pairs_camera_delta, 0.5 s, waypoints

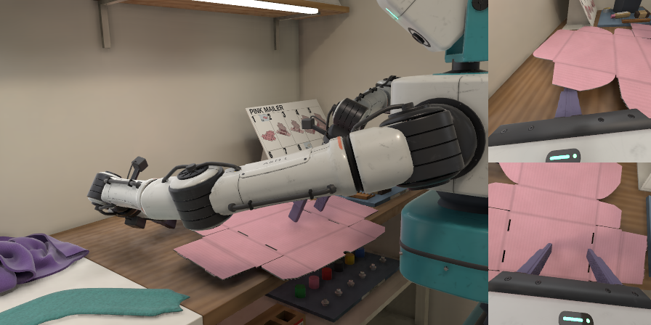R 152 114 1063, -28 82 49, 70 -17 69, 89. L -184 150 1104, 35 37 86, 92 4 -39, 0. Base. Camera 380, -4 -98 -20

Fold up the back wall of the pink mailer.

R: position x=-12 y=+1 z=+12 rotation rx=+2.1 ry=-0.5 rz=+2.0 | L: grip=+1 | base forward=+0 left=+0 turn_left=+0.0
